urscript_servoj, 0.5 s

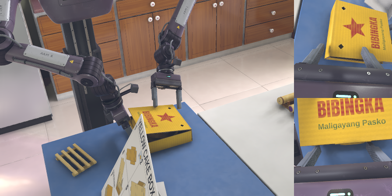R joints 60 19 -93 78 -55 -15 54, 451 29 807, 2 31 -95, 100 -7 0, 110. L joints 19 69 -83 114 21 -23 84, 408 202 828, 69 -31 -66, -7 -93 36, 90. Torso joints 809. Base. Camera 1404 -218 1534, -81 28 -53, 38 92 -9
servoj([1.0505, 0.3360, -1.6182, 1.3686, -0.9563, -0.2633, 0.9430]) # right
rq_move(0) # right
servoj([0.3286, 1.2034, -1.4465, 1.9841, 0.3666, -0.4075, 1.4712]) # left
rq_move(46) # left
set_torso([0.809])
set_base([0.000, 0.000, 0.0000])

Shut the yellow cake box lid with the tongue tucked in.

servoj([1.0940, 0.3620, -1.6079, 1.4385, -1.0005, -0.2578, 1.0012]) # right
servoj([0.3274, 1.1920, -1.4475, 1.9684, 0.3675, -0.4038, 1.4695]) # left
set_torso([0.811])
set_base([0.000, 0.000, 0.0001])
